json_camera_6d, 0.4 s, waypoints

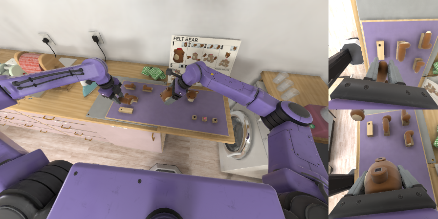R 20 -73 624, -55 40 74, 7 -85 52, 79. L -243 -56 611, 9 47 88, 37 -84 41, 28. Base. Head 6 58. Camera 617, 0 -53 -85
{"right": {"position": [0.020, -0.073, 0.624], "rotation": [-0.834, -0.337, -0.436, 0.075, -0.853, 0.517], "gripper": 0.079}, "left": {"position": [-0.243, -0.056, 0.611], "rotation": [-0.926, -0.286, 0.245, 0.366, -0.836, 0.409], "gripper": 0.028}, "base": [0.000, 0.000, 0.000], "head": [0.101, 1.014]}

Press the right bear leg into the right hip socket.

{"right": {"position": [0.008, -0.060, 0.590], "rotation": [-0.641, -0.457, -0.617, 0.102, -0.847, 0.522], "gripper": 0.069}, "left": {"position": [-0.150, -0.096, 0.559], "rotation": [-0.433, -0.690, 0.580, 0.787, -0.603, -0.130], "gripper": 0.000}, "base": [0.000, 0.000, 0.000], "head": [0.100, 1.013]}
